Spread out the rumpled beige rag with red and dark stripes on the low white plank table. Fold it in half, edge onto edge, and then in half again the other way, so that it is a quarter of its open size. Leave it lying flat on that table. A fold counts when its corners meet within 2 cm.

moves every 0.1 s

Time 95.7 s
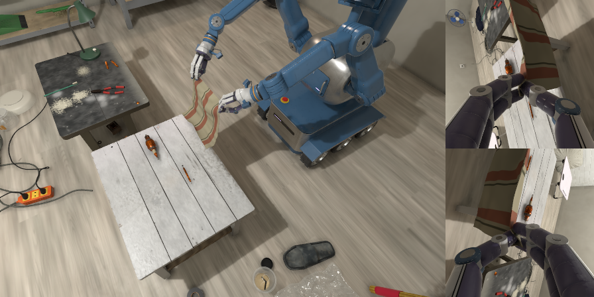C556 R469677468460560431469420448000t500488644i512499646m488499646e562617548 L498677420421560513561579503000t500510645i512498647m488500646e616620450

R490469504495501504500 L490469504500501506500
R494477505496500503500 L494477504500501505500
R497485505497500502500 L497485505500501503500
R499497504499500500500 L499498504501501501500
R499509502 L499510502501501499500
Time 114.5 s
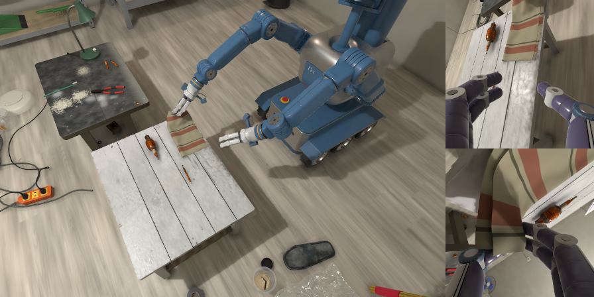C556 R447710444438567458515457411000t500491644i512507645m488506645e549642511 L504702395425563517562560551048t500533646i512468646m488468647e613629424

R511484483510487509500
R510485485509488508500
R509488488507490507500
R506493493504494504500
hold
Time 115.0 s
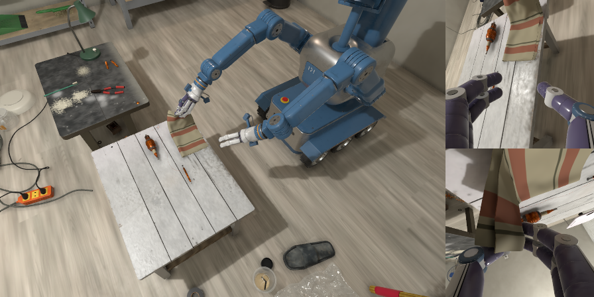C556 R451704437438565456536473411000t500492644i512507645m488506646e552640508 L504702395425563517562560551048t500533646i512468646m488468647e613629424

hold
hold
hold
hold
hold
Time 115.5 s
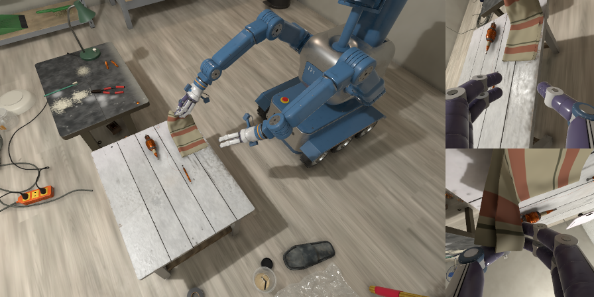C556 R451704437438565456536474411000t500492644i512507645m488506646e552640508 L504702395425563517562560551048t500533646i512468646m488468647e613629424

hold
hold
hold
R506495493504496502500
R512492483508492505500
